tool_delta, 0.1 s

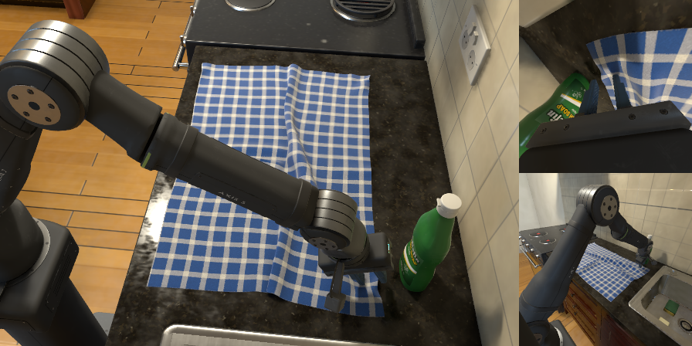R 202 766 391, 45 89 6, -89 44 11, 28. Camera 790, 0 77 63, 100 -1 0

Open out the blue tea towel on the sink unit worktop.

R499497490500500500501
